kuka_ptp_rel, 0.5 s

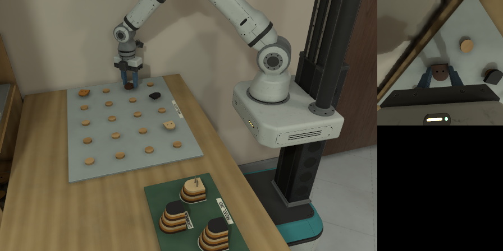R joints 30 42 95 0 43 -81, 560 -285 30, 1 0 -100, -78 63 0, 42. Torso joints 455. Base. Camera 630 1005 709, -20 -79 -58, -97 25 0

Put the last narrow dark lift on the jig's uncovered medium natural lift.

PTP_REL {A1 -1.54, A2 -5.63, A3 1.78, A4 -0.07, A5 3.83, A6 1.60}
GRIP(31.5)
